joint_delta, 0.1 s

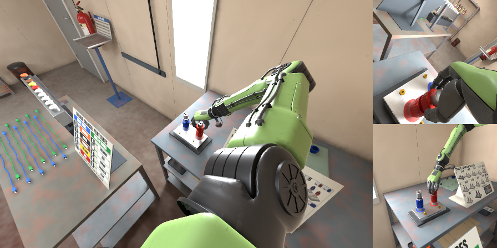R joints -52 89 87 8 72, 360 -526 976, 4 -10 -99, 96 29 1, 39, tips 15 18 124, 24 71 125, 7 72 126, -10 40 62. Torso joints 877. Base. Head -52 50. Camera 98 -61 1628, 39 -51 -77, -79 -61 0

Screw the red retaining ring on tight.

R496503506469585485t501510499i500495499m500493499r500500497 T499
